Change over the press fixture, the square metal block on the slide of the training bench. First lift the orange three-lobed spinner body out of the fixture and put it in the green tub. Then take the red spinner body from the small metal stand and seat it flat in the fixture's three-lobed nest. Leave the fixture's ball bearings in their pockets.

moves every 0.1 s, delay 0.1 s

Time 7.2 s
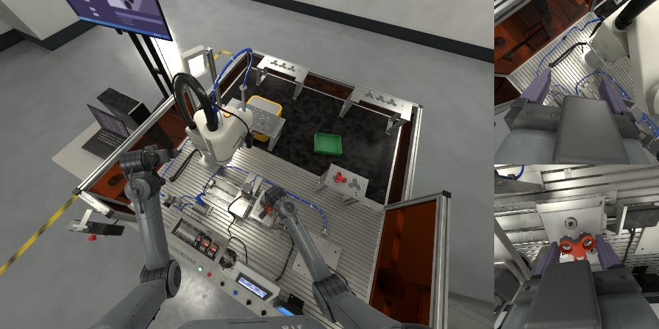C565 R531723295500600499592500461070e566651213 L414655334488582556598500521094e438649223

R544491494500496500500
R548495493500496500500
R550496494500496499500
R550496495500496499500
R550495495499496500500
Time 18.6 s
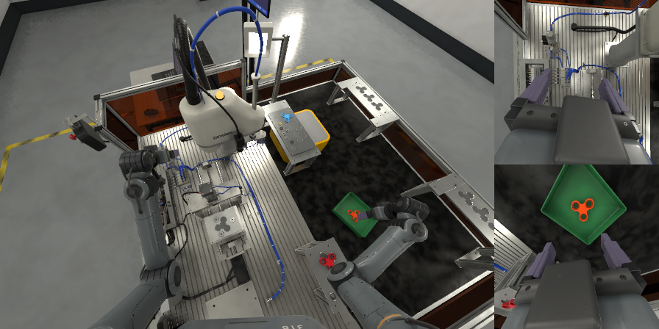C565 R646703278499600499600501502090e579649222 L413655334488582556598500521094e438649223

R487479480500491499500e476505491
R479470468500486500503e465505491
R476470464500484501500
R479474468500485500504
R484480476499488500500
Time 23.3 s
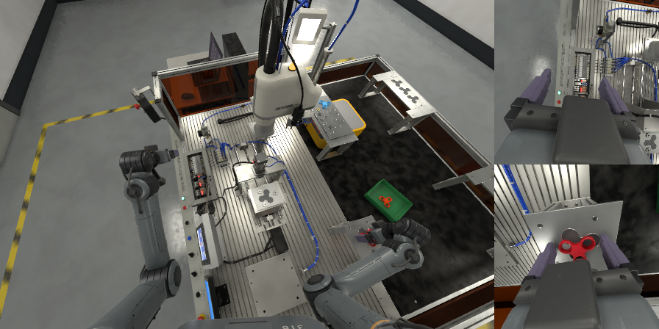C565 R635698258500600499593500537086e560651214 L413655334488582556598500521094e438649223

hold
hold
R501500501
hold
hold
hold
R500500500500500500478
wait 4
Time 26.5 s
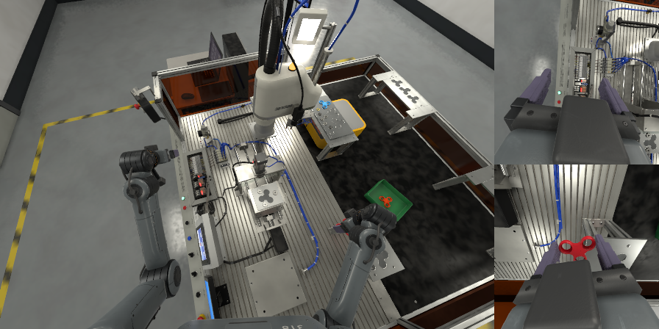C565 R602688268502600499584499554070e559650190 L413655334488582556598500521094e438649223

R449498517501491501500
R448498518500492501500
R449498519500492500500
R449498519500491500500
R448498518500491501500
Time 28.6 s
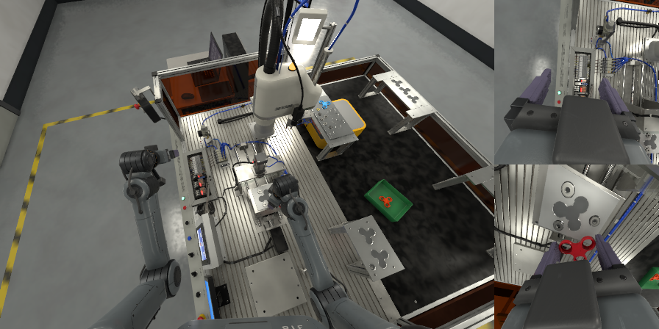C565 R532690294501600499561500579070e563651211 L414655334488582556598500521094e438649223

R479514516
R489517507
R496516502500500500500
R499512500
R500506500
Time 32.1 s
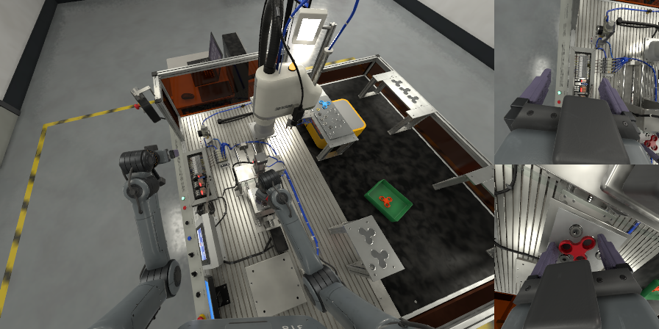C565 R522700301501600499560500580078e559650220 L413655334488582556598500521094e438649223

R502500502
R501500501
R499500499
R498500498
R498500497
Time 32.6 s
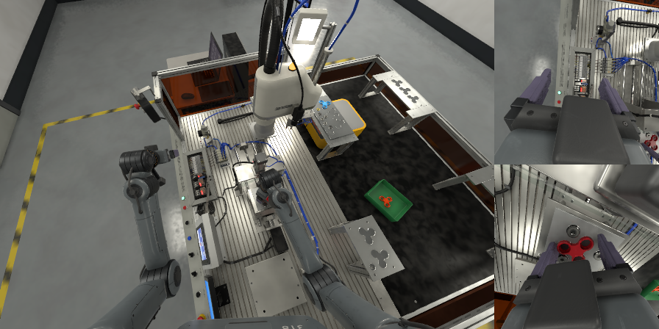C565 R522700302501600499560500580078e559650220 L413655334488582556598500521094e438649223

hold
hold
R500500500
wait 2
R499501499
hold
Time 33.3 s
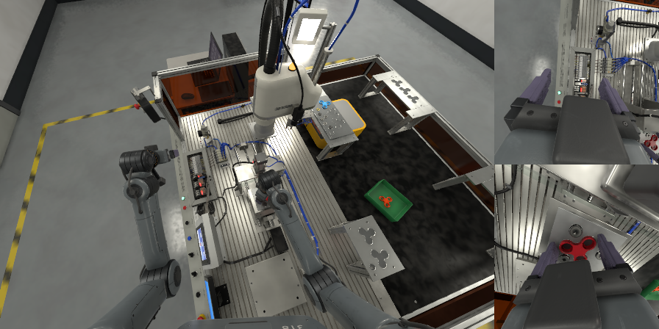C565 R522700301501600500560500580078e559650219 L413655334488582556598500521094e438649223

R498500498
R498500498
hold
hold
R501500501
R503500503
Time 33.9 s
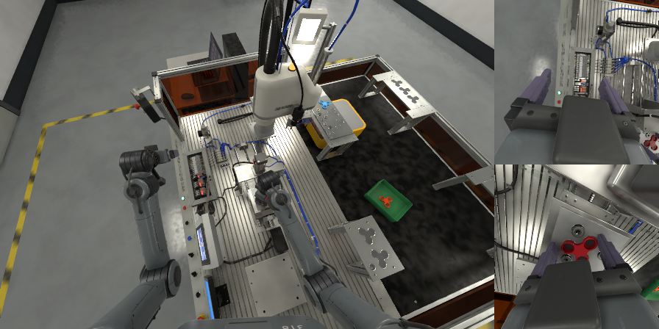C565 R521700301501600500560500580078e559650219 L414655334488582556598500521094e438649223

hold
hold
hold
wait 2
R501500501
R502500502
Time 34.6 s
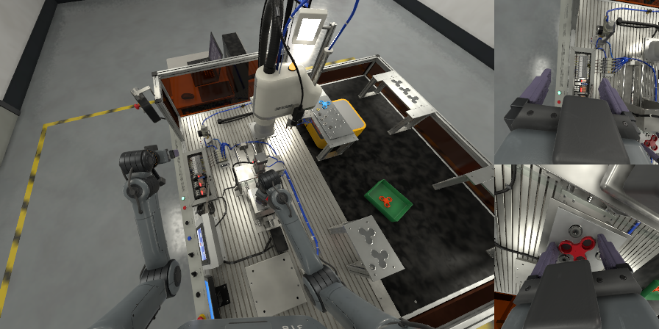C565 R522700301501600499560500580078e559650219 L413655334488582556598500521094e438649223

R502499503
R501499502
R500500501
hold
R499500499
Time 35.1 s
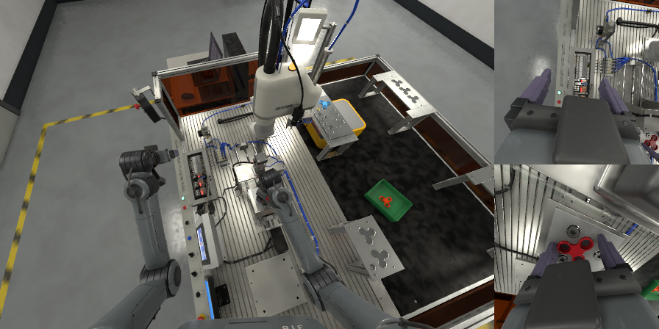C565 R522700302501600499560500580078e559650220 L413655334488582556598500521094e438649223

R498500498
R498500498
hold
hold
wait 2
R500490500500500500504
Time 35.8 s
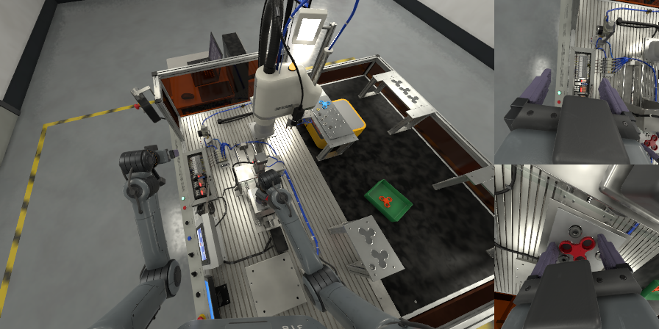C565 R522700302501600500560500580078e559650220 L413655334488582556598500521094e438649223

R500479500501500500509
R500470501504500501500
R501464501506500503514
R500461502508500504500
R498462503510500504500
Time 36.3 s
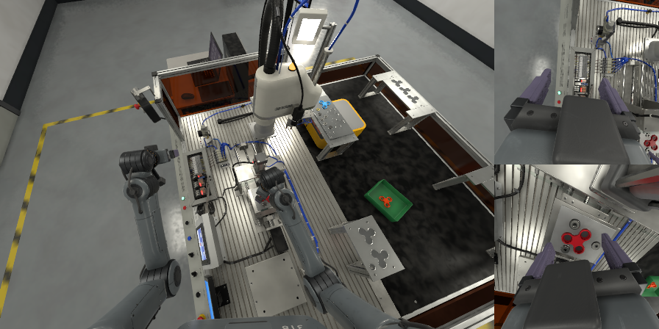C565 R522687302499600505560497580092e560651218 L413655334488582556598500521094e438649223

R498469502509500504500
R500478501506500503500
R500488501503500501500
hold
R500500500500500500500
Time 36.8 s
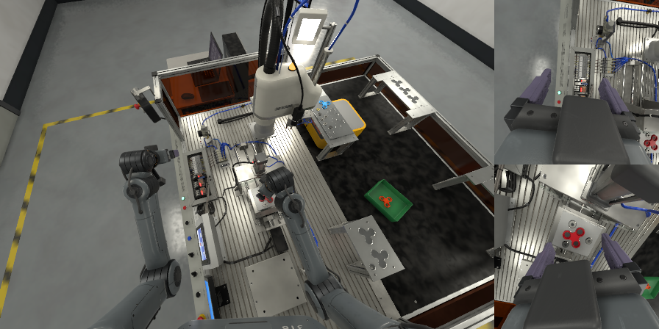C565 R521672303493598519561490579092e560651215 L414655334488582556598500521094e438649223

hold
hold
hold
hold
hold
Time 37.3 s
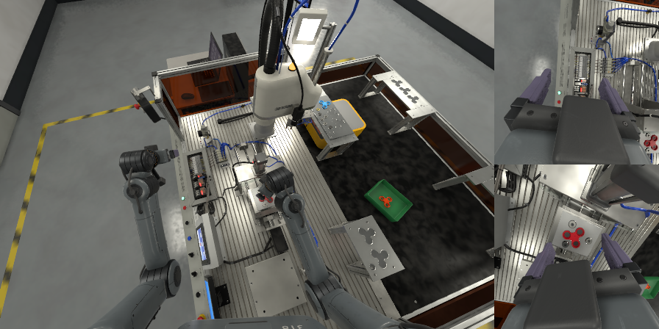C565 R521672303493598519561490579092e560651215 L413655334488582556598500521094e438649223

hold
hold
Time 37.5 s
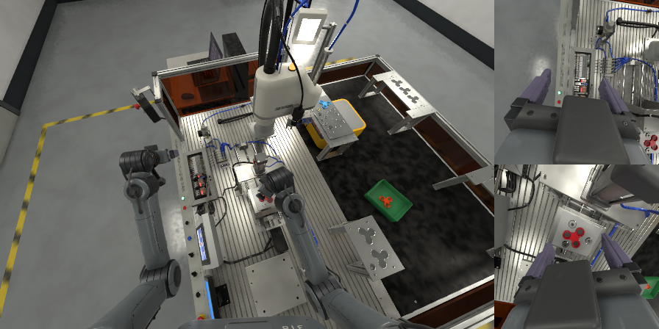C565 R521672303493598519561490579092e560651215 L413655334488582556598500521094e438649223

hold
hold
hold
hold
hold
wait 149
done
